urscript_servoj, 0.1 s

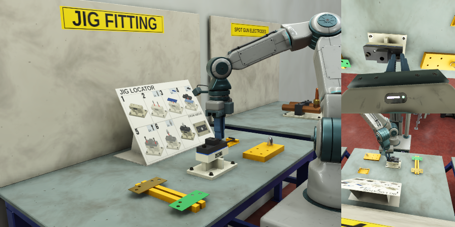R joints -111 -42 -83 125 -45 69 -140, 418 21 108, -1 0 -100, 17 -99 -1, 12. Torso joints 396. Camera -159 858 376, 68 -71 -18, -73 -69 -4
servoj([-1.9306, -0.7292, -1.4447, 2.1809, -0.7791, 1.2044, -2.4411])
rq_move(227)
set_torso([0.396])

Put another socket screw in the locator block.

servoj([-1.9223, -0.6809, -1.4680, 2.1814, -0.7411, 1.1671, -2.3068])
rq_move(255)
